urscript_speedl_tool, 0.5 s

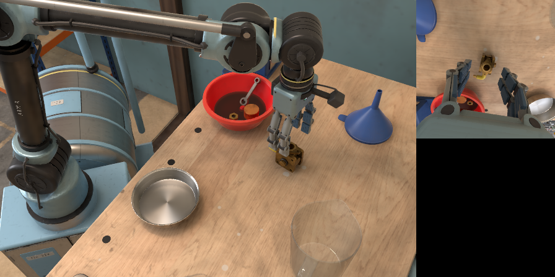R 134 721 621, 1 100 0, -66 0 -75, 72. Camera 1701, -5 76 65, 100 7 0

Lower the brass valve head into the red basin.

speedl(in_tool([0.000, 0.004, 0.078, 0.00, 0.00, -0.02]), a=5)
rq_move(102)
